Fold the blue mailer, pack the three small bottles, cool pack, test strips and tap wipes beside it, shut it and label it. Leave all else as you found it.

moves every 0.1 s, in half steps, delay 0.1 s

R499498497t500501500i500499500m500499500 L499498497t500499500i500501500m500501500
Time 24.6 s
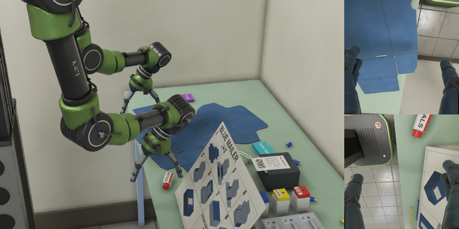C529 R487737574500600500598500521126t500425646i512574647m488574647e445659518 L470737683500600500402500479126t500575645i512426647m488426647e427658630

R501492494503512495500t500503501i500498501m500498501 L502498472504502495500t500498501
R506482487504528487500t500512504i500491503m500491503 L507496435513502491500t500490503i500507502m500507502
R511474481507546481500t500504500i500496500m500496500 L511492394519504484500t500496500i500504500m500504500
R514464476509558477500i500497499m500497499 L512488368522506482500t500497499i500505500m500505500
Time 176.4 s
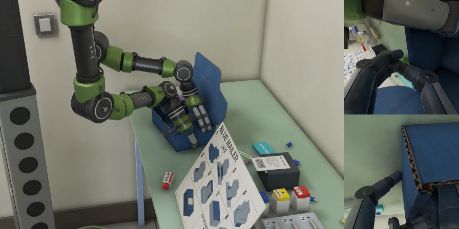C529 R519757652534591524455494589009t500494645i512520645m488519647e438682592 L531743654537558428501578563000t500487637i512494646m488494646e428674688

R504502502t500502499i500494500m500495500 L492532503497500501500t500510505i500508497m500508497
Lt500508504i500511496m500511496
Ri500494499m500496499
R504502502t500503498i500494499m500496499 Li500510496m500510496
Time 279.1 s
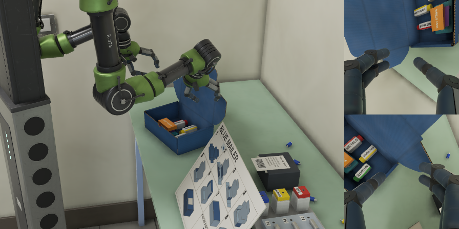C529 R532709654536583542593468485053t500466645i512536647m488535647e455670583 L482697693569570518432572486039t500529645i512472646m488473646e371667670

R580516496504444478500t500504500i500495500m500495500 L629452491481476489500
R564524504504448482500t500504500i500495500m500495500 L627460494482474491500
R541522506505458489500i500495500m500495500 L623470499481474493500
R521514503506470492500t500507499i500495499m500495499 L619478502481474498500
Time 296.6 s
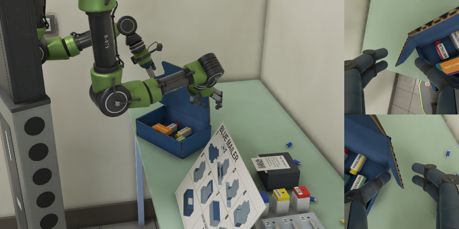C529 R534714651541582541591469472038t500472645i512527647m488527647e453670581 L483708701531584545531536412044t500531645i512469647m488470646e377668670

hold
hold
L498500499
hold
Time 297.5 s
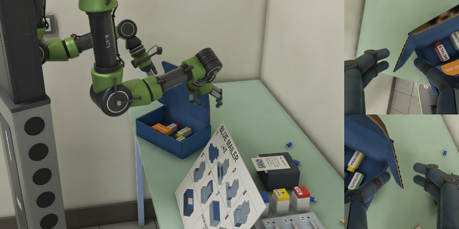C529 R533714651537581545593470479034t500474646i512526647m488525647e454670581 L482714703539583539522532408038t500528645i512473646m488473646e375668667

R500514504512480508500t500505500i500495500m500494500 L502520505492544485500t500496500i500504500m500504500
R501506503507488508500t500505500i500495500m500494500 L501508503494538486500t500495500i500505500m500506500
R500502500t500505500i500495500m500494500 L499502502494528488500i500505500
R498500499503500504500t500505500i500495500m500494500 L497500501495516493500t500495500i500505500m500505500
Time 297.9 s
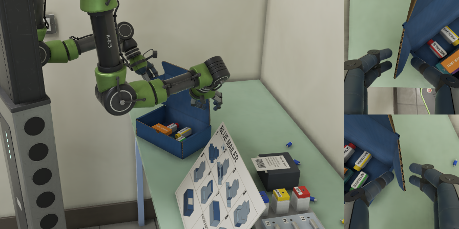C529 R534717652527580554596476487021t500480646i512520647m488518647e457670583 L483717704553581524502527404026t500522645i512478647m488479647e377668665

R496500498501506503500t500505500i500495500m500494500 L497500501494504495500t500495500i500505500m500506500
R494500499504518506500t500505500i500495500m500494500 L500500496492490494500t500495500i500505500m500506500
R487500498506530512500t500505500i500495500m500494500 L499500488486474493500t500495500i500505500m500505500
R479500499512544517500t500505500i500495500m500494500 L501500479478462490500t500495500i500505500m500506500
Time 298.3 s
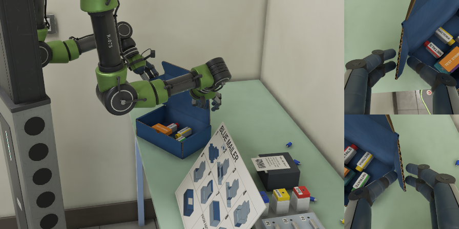C529 R533717652528580554596478482009t500486646i512514647m488511647e456670582 L483717704557580520501523403014t500516646i512484647m488486647e377668664

R468500498516556521500t500505500i500495500m500494499 L507500472470452488500t500495500i500505500m500506500
R461500499523566526500t500505500i500495500m500498499 L515500469466446484500t500495500i500505500m500501500
R456500499526572528500t500500499i500494500 L525500470463444480500t500495500i500505500m500500499
R456500499530574530500t500502499i500499500m500497499 L533502474464446478500t500495500i500505500
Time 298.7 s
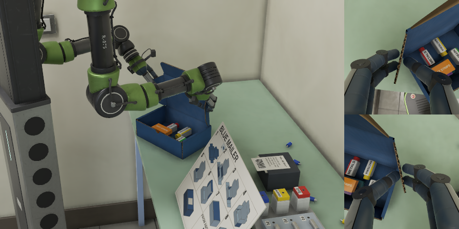C529 R529717652535579551587493452001t500490646i512508647m488509648e445670577 L485717700556580522528507404004t500510646i512489647m488488648e372667663

R458500500531572528500t500511495i500493496m500488495 L538500476466450479500t500496500i500505500m500501499
R464500501530568525500t500521489i500485491m500482491 L541500480470456479500t500495497i500505497m500508497
R469498501527562522500t500525484i500477487m500478488 L539500483474462481500t500487492i500512494m500516494
R476498500524548516500t500524486 L532500489481472484500t500479486i500519490m500524490
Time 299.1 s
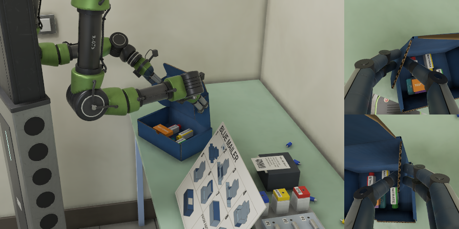C529 R523717652542577548561514422000t500493645i512509647m488506647e433668570 L491717696559577524553486416000t500506645i512491647m488486647e370666664

L520498492t500478486i500521489m500523489
Lm500522490
hold
R496500503
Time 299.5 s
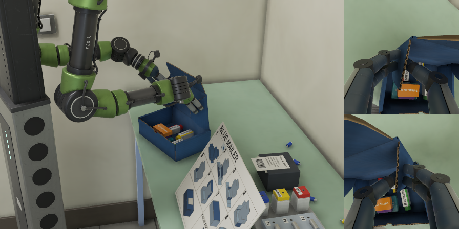C529 R521717651546576546546524414000t500493645i512509646m488506646e430667567 L494717696560576525560478423000t500505644i512492646m488488646e370666665

hold
R496500503500498500500 Lt500484490i500516492m500516493
L502498496505510498500t500494497i500506498m500506498
R496500503500496500500 L503498495509518495500t500501500i500499500m500499500
R496500503500494500500 L499500488507520495500t500502500i500498500m500498500
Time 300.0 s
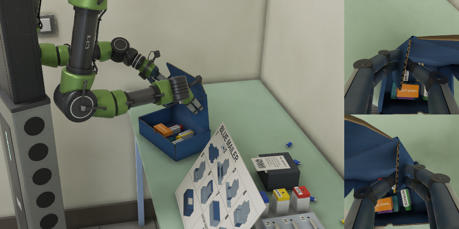C529 R521717651547576546545524414000t500493645i512509646m488506646e429666567 L494717695560576525559478423000t500505644i512491646m488488646e370666665

R497498501500492500500 L495502482t500503500i500498500m500497500
R497498501500490500500 L489504477500508496500t500504500i500499499m500497500
R498498499501488498500 L485504475497500496500i500503498m500500499
R499498497499488497500 L484504481495494496500i500506498m500502499
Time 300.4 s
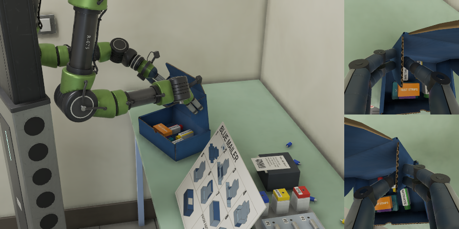C529 R520718651545576547548524415000t500493645i512509646m488506646e430667568 L494717693564573522553478418009t500509644i512482648m488483647e368666665

R499498497499488497500 L487502489497490496500t500499501i500504498m500501499
R499496497498488499500 L489502495497490496500i500503499
R501498498500488500500 L492502498498490499500t500498501
R501498498500490500500 L496500500498492499500t500497500i500502499m500500501
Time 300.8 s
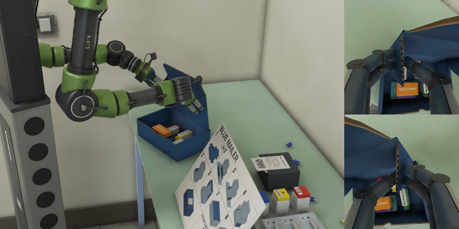C529 R520718651543576549552523418000t500493645i512508646m488506646e430667569 L492718692565573524556476421009t500509645i512482647m488483646e366665665

R498498499501492498500 L498500499500492500500t500499500i500504499m500502500
R498498499 Lt500491495i500510496m500509497
R498498499500494500500 L499500497503496499500t500483490i500517493m500517493
Lt500479486i500521491m500521491
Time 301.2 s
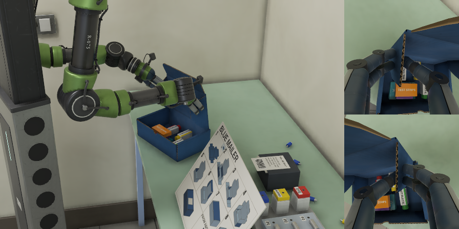C529 R521718650542576550555523420000t500492645i512508646m488506646e431667570 L492718692564573526560475424005t500505644i512484647m488483647e364665665

R497498501500496500500 Lt500483489m500518492
L501498498t500483489i500519492m500518492
hold
L501498498500502500500
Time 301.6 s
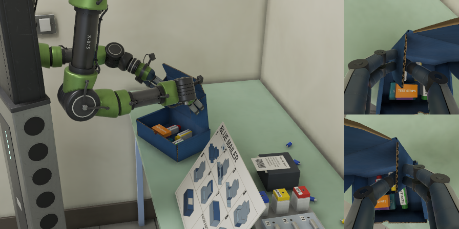C529 R521717650541576550556523420000t500492645i512508646m488506646e431667570 L492718692563572528561476425000t500502642i512487645m488486645e364665666

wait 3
R493504497505498494500 L496500494503502490500
R488508492511498487500 L490504489507502481500
R484512488515498483500 L485510484512502475500
R482516487517496479500 L482514482515502474500
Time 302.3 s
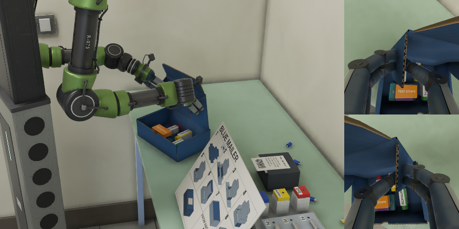C529 R520718650544573553557523421000t500492645i512508646m488506646e428666569 L491719691567569529559474424000t500502642i512487645m488486645e361664665

R482520487520496476500 L483516485517504473500
R481524489521496475500 L483520485521504475500
R485528490522494473500 L486524487523506475500
R488530492521494470500 L489526490522506477500
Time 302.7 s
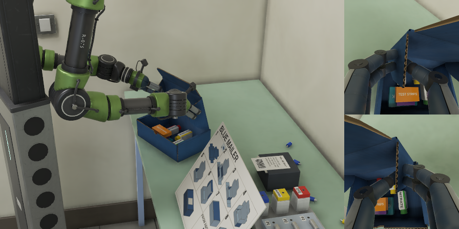C529 R518721648552561560560524424000t500492645i512508646m488506646e424665568 L489721689576556534555473421000t500502642i512487645m488486645e358663666

R490532493519494469500 L494526495522508477500
R494532495517494468500 L498526499522510477500
R497532496516492468500 L503526504525512476500
R500532500513492468500 L507526508526512479500
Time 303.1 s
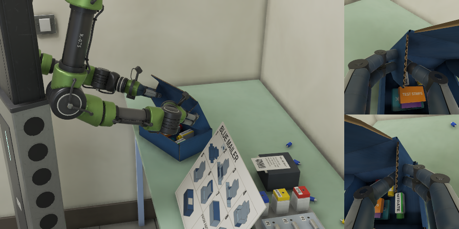C529 R516725646559545567566521428000t500492645i512508646m488506646e423665570 L487725688583542537549477416000t500502642i512487645m488486645e359663667

R502528501508492470500 L510524511525514481500
R504526502504494473500 L515522516524514483500
R505520504501496479500 L520518518520514485500
R505514507502498483500 L524512520516514490500
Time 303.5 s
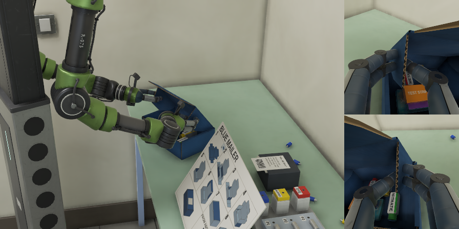C529 R517730646563533570570514430000t500492645i512508646m488506646e427666572 L488728691589529536542484410000t500502642i512487645m488486645e365665665

R508508511501500489500 L525506521511514492500
R509504513501502494500 L525504521504512495500
R509502513500502496500 L524500518502512496500
R509500513499502497500 L521500517501510498500
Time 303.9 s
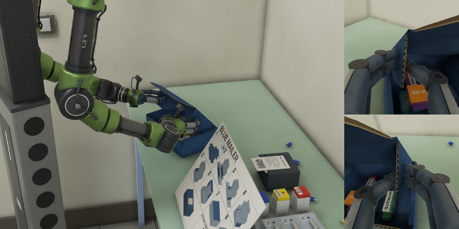C529 R519731647566529570570510429000t500492645i512508646m488506646e428667572 L492729694592523533536488408000t500502642i512487645m488486645e371667664

R506498512499502497500 L516498512500508500500
hold
hold
hold
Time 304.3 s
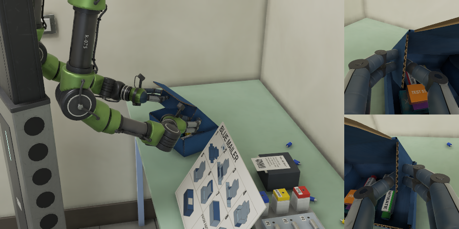C529 R520731648568529568568509428000t500492645i512508646m488506646e429667571 L494730696593524529532488406000t500502642i512487645m488486645e375667665

hold
R499500502499494497500 Lt500487492i500514494m500513495
R498502499498492495500 Lt500495498i500505499m500505499
R499502497496490494500 L501500498501504498500t500501500i500499500m500499500
R499504497495490493500 L501500498501506498500
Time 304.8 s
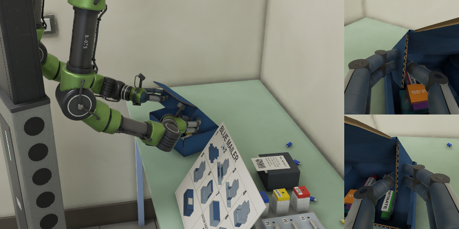C529 R520731648567528569570508429000t500492645i512508646m488506646e429667572 L494730696593524529532487406000t500503642i512487646m488486645e375667665

R499504497495490493500 L501498498501510498500t500501500i500499500m500499500
R498504499495490493500 L496496498499512497500i500501500m500501500
R498502499 L484492497499516497500t500506500i500496500m500496500
L469490492497522496500t500519501i500489500m500489500
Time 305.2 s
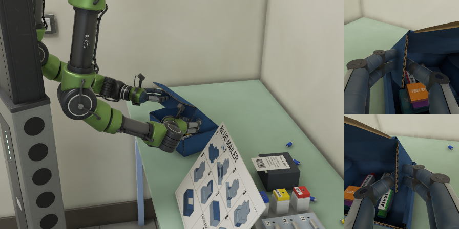C529 R520731647565528571573504431000t500492645i512508646m488506646e430667573 L494730696594523525528487405003t500505642i512485646m488483646e376668664

R497500501499496497500 L446486487497528496500t500518502i500487500m500487500
L426482487497532496500i500492501m500491501
L406480502498528499500t500505502i500500501m500499501
L393478524500522504500m500505500
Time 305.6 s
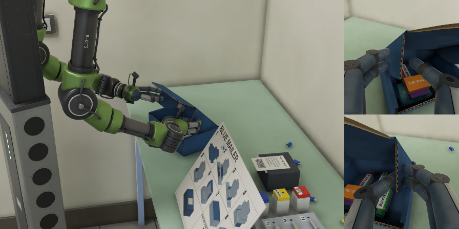C529 R520732647564528571574502432000t500492645i512507646m488506646e430667573 L486727694597522510513485402033t500522644i512473646m488471646e377667658

L394474555506512512500t500501501i500504500m500506500
R500500500 L403466578511506519500t500503500i500500499m500502500
L424456579517506524500i500499500
L446444567523512526500t500504500i500496500m500497500
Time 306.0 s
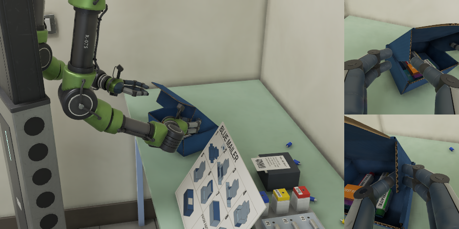C529 R520732647564528572574502433000t500492645i512507646m488506646e430667573 L469723702596527503507489401032t500525645i512476646m488476646e383666650

R499500502 L472434549529518527500m500497500
L494424531533524529500t500504500i500496500m500495500
L515420511535526528500i500497500
L531418495537528529500t500504500i500496500m500496500
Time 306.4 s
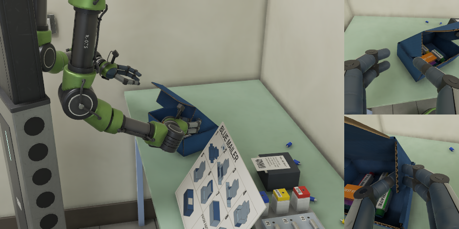C529 R520732648564528572574502433000t500492645i512507646m488506646e430667573 L465713709591542499497505400040t500529645i512472647m488472646e383666650

L543420481537528529500m500497500
L552422470538528527500t500504500i500496500m500496500
L560426458538526527500
L565432452539524525500t500504500i500496500m500496500
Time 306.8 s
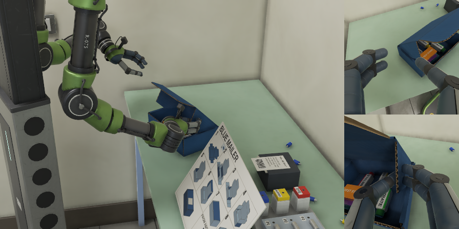C529 R520732648564528572574502433000t500492645i512507646m488506646e430667573 L472701706582557496479523405048t500533645i512468647m488468646e379667655

L571440445540522523500t500503500
L571450439540520523500t500504500i500496500m500496500
L571460434541518522500i500496500
L571468430540514519500t500504500i500496500m500496500
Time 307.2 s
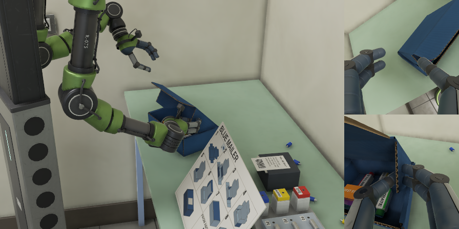C529 R520732648564528572574502433000t500492645i512507646m488506646e430667573 L483692697573569501464539415055t500537645i512465646m488464646e380668666

L569478426541510517500i500496500m500496500
L567486426541508517500t500504500i500496500m500496500
L565496425541504515500i500496500m500496500
L562504426541502515500t500504500i500496500m500496500
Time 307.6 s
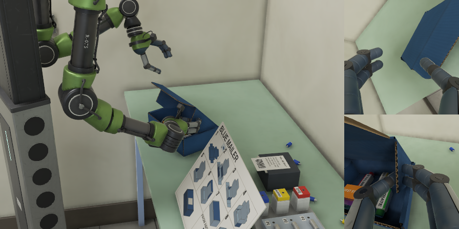C529 R520732648564528572574502433000t500492645i512507646m488506646e430667573 L494689686565575513454553429064t500541645i512460647m488460646e388670673

L557512423542500514500t500504500m500496500
L552516425543500512500t500504500i500497500m500496500
L547522425544498510500t500504500i500496500
L540522430542498509500i500497500m500498500
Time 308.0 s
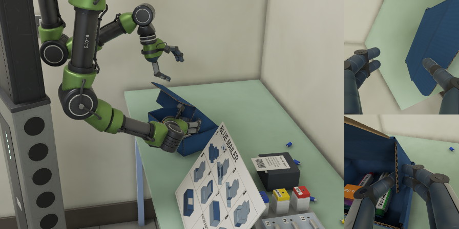C529 R520732648564528572574502433000t500492645i512507646m488506646e430667573 L503691675559574531450565443072t500545645i512456647m488456646e399670673

L526516450531498506500
L513508473m500499500
hold
hold
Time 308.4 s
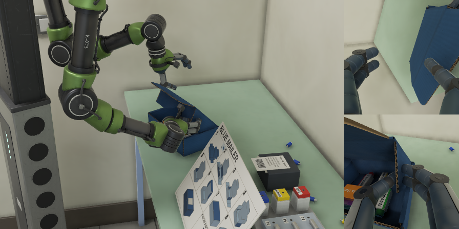C529 R520732647564528572574502433000t500492645i512507646m488506646e430667573 L508694668556570544448572453076t500547645i512454647m488455646e405669671

hold
hold
L498498499
hold
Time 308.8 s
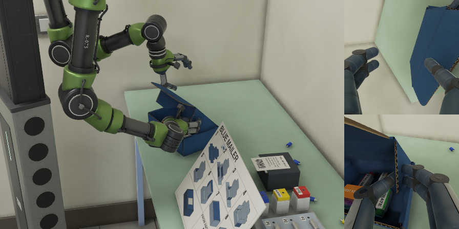C529 R520732647564528572574502433000t500492645i512507646m488506646e430667573 L508694668556570544448572453076t500547645i512454647m488454646e405669671

L496496498
hold
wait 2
L490512497501498503500
L484526497501496507500
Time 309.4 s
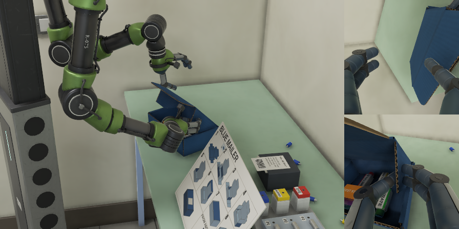C529 R520732647564528572574502433000t500492645i512507646m488506646e430667573 L507694667556570544448572453076t500547645i512454647m488454646e405669671

L480534495500496509500
Rt500519490i500485493m500484493 L483532494498496508500
Rt500507497i500495498m500494498 L484528492497498507500
Rt500499500i500501500m500501500 L486526493494498508500
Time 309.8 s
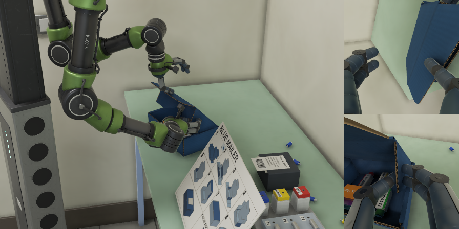C529 R520732647564528572574502433000t500492645i512507646m488507646e430667573 L505699667552572545446569452076t500547645i512454647m488454646e404669671

R498500499502498501500t500498500i500502500m500502500 L487524494
Rt500501500i500500499m500500499 L489522495495500506500
R498498499502494501500t500500499i500501500m500501500 L489520495
R495496496502492501500t500497499i500504500m500503500 L491516496497500505500
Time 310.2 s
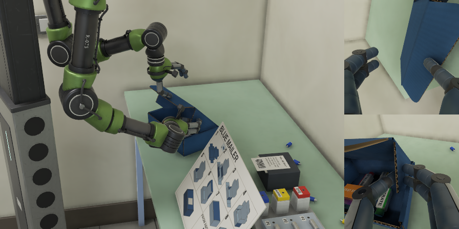C529 R520732647564528572574503433002t500489646i512509646m488508647e431667573 L503702666550575544444566450074t500546645i512454647m488454646e404669671

R487492485499486502500t500486500i500514501m500515500 L493510497498500504500
R477488474499482502500t500483500m500515500 Lt500503500
R463484458495476502500t500490500m500511500
R457478442493474501500t500497500 Lt500504500
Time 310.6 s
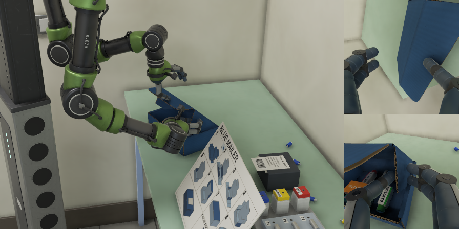C529 R518731645557528577580504440027t500476645i512520646m488521647e430667575 L502705665548577543442564449074t500546645i512454647m488454646e404669671

R463474416485476499500m500501500
R479472395477480498500
R506468381467486495500
R531464380457488493500t500499500i500501500m500501500
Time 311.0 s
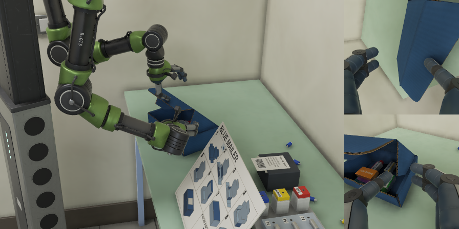C529 R513727632547535581587498450030t500476645i512523647m488523647e426666582 L502705665548577543442564449076t500547645i512454647m488454646e404669671

R548464403449484487500
R555468436444476482500t500498500i500503500m500502500
R558474477442464477500i500502500
R559480511442456472500t500498500i500503500m500503500
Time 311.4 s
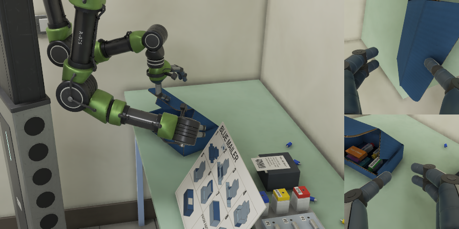C529 R520722617542552574590480462033t500474645i512524647m488524647e431668583 L502705665548577543442564449076t500547645i512454647m488454646e404669671

R561490540445452471500m500502500
R561500563451448472500t500497500i500503500m500503500
R563516577458446477500t500498500i500502500
R565530587466442484500t500497500i500502500m500502500
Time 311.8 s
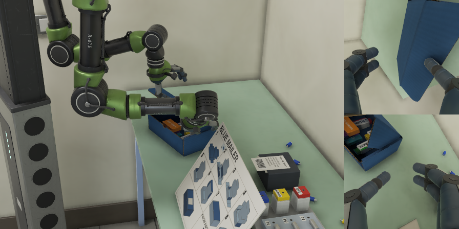C529 R530721623533568566591459497038t500472645i512527647m488527647e444670579 L502705665548577543442564450076t500547645i512454647m488454646e404669671

R565544591471440491500
R561554594476440495500t500498500i500502500m500502500
R556560591476440500500i500502500m500502500
R550564590474438503500t500498500i500503500m500503500
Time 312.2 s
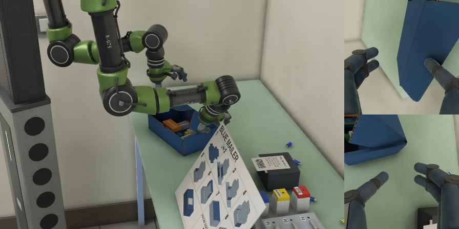C529 R540729638515577562584457533043t500469645i512529647m488529647e467668585 L502705665548577543442564449076t500548645i512454647m488454646e404669671

R542562584471438504500
R532560577471438501500t500497500i500503500m500503500
R520556569470438497500i500502500
R510554562473438492500t500497500i500502500m500503500
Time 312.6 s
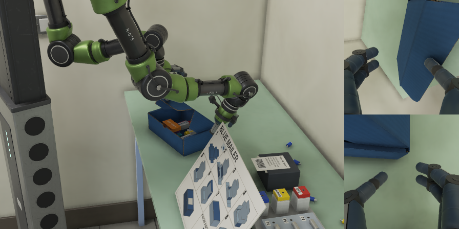C529 R547740651494585552567465565048t500467645i512532647m488532647e490659600 L503705665548577543442564449076t500548645i512454647m488454646e404669671

R499548557476436486500m500502500
R494542550480438482500t500499500 Lt500501500
R491528533485456484500i500501500
hold
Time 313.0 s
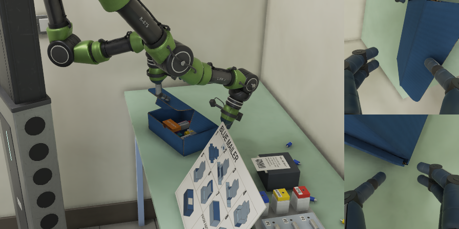C529 R548749660485592536538471588051t500465645i512533647m488534647e501647615 L502705665548577543442564449076t500548645i512454647m488454646e403669671

R496504505495490496500
hold
hold
hold
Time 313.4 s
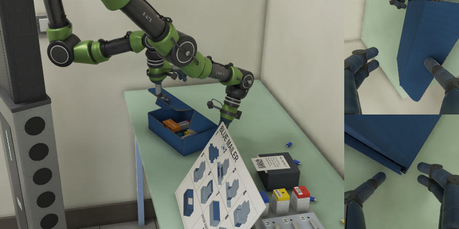C529 R547750661485593533531473591052t500465645i512534647m488534647e502646617 L502705665548577543442564449076t500547645i512454647m488454646e403669671

hold
R487498494498494504500
R480500490495490506500 L498502499
R477498487494488508500 L495512497499500502500
